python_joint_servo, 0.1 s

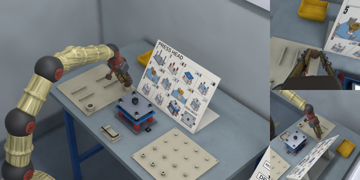R joints -4 18 26 73 0 38 0, 796 55 67, 43 3 -90, 8 -100 0, 34. Torso joints 49. Base. Camera -514 -1050 1470, 59 47 -65, 62 -79 -1
arm.servo_j([-0.071, 0.312, 0.452, 1.267, -0.001, 0.659, -0.005])
arm.gripper.move(0.034)
torso.move(0.049)
base.move(0.000, 0.000, 0.000)

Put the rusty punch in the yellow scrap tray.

arm.servo_j([-0.071, 0.306, 0.438, 1.259, -0.001, 0.687, -0.004])
arm.gripper.move(0.024)
